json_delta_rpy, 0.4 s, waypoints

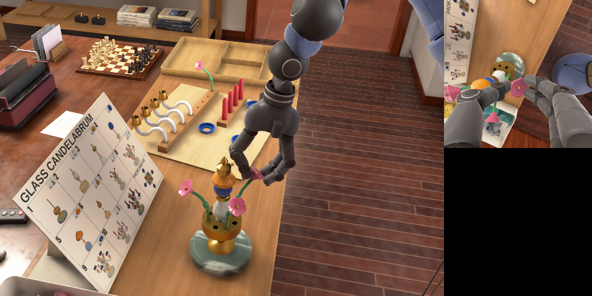R 526 -412 234, 15 -3 -99, -92 36 -15, 22, tips 0 -23 177, 15 20 178, -15 23 178. Base. Camera 961 223 861, -38 -71 -59, -89 46 3

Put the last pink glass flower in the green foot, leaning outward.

{"arm": {"position": {"x": 0.3, "y": -0.1, "z": -0.3}, "grip": 0.18, "thumb": {"thumb_x": 0.0, "thumb_y": -2.2, "thumb_z": 0.0}, "index": {"index_x": 0.0, "index_y": 2.2, "index_z": 0.0}, "middle": {"middle_x": 0.0, "middle_y": 2.0, "middle_z": -1.0}}}
